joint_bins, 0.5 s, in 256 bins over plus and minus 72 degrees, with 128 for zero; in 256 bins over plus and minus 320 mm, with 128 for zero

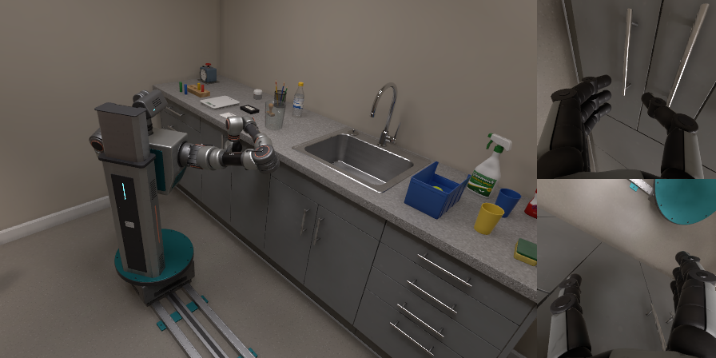R joints 54 114 -32 142 -63 93 126, 222 -385 791, 0 0 -100, 0 100 0, 126, tips 0 -75 145, 23 74 147, 0 74 147, -23 74 147. L joints 15 4 10 93 43 -64 133, 688 284 455, 72 -48 -50, 42 -28 87, 42, tips 0 31 145, 23 -29 147, 0 -29 147, -23 -29 147. Torso joints 371. Base. Camera -1311 -868 1679, 84 16 -51, 23 -97 8

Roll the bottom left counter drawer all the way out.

128 128 128 128 128 128 128 255 128 128 128 128 128 128 128 128 128 128 128 128 131 127 127 122 127 131 126 79 128 127 128 128 129 128 128 129 128 128 129 128 128 128 128 128
